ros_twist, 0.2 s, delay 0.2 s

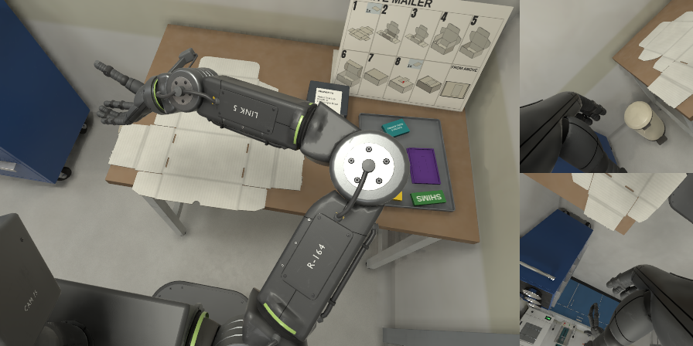R 461 130 1171, 16 97 19, -19 21 -96, 81, tips 13 -10 103, 18 89 104, 3 90 105, -11 90 102, -24 88 86. L 343 407 1078, 0 0 -100, -100 0 0, 81, tips 13 10 103, 18 -89 104, 3 -89 105, -11 -90 102, -24 -88 86. Base. Camera 124 -215 1652, 41 6 -91, 17 -98 1

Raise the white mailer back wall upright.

right_twist: {linear: {x: 0.260, y: -0.369, z: -0.124}, angular: {x: 1.48, y: 2.31, z: -1.94}}
right_gripper: {position: 0.081}
right_thumb: {thumb_x: 0.000, thumb_y: 0.000, thumb_z: 0.000}
right_index: {index_x: 0.000, index_y: 0.000, index_z: 0.000}
right_middle: {middle_x: 0.000, middle_y: 0.000, middle_z: 0.000}
right_ring: {ring_x: 0.000, ring_y: 0.000, ring_z: 0.000}
right_little: {little_x: 0.000, little_y: 0.000, little_z: 0.000}
left_twist: {linear: {x: 0.000, y: 0.000, z: 0.000}, angular: {x: 0.00, y: 0.00, z: 0.00}}
left_gripper: {position: 0.081}
left_thumb: {thumb_x: 0.000, thumb_y: 0.000, thumb_z: 0.000}
left_index: {index_x: 0.000, index_y: 0.000, index_z: 0.000}
left_middle: {middle_x: 0.000, middle_y: 0.000, middle_z: 0.000}
left_ring: {ring_x: 0.000, ring_y: 0.000, ring_z: 0.000}
left_little: {little_x: 0.000, little_y: 0.000, little_z: 0.000}
cmd_vel: {linear: {x: 0.000, y: 0.000}, angular: {z: 0.00}}
